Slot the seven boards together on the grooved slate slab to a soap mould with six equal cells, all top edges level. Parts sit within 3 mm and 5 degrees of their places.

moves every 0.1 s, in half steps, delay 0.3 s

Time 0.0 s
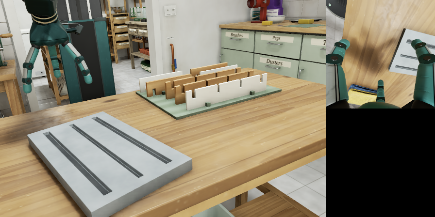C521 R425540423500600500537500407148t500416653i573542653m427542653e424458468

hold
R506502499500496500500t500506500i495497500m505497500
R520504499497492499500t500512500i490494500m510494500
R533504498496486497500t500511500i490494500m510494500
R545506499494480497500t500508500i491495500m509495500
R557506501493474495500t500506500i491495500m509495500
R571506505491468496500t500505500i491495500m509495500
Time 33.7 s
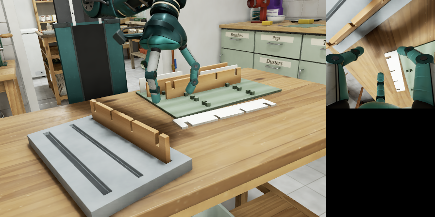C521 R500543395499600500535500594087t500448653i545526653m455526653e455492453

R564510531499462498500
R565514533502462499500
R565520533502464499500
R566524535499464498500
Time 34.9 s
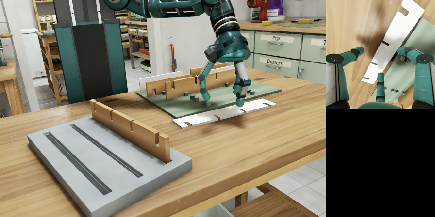C521 R538557416499600500463500593087t500448653i545526653m455526653e470488454

R502518504
R499510503
hold
hold
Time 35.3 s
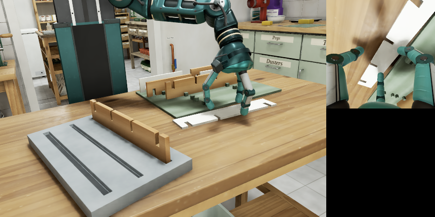C521 R539563418499600500460499592087t500448653i545526653m455526653e472487454

hold
R499502498499500498500
R495504496
R493506495499500498500
R494506497
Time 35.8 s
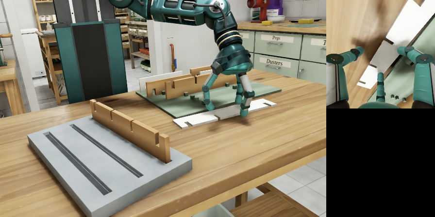C521 R539564418500600500460500592087t500448653i545526653m455526653e472487454

R496506497
R499506498
R500500500
hold
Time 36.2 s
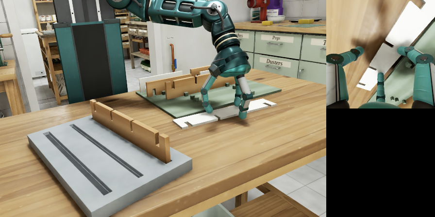C521 R538565417501600500460500592087t500448653i545526653m455526653e471488454

hold
hold
Ri500500499
hold
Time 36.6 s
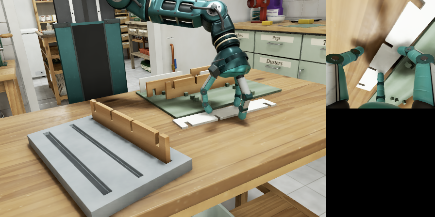C521 R538565417500600500460500592087t500448653i545526652m455526653e471488454

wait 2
R500502500
R500504500m500500499
hold
R499504498m499500500
Ri500500501
hold
R501504497
R502504495
R502504490
R503504489
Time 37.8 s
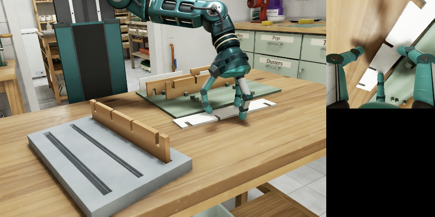C521 R538565417500600500460500592088t500448653i545526652m455526652e471487454

R505504488
R504504486
R504502486
R503504489
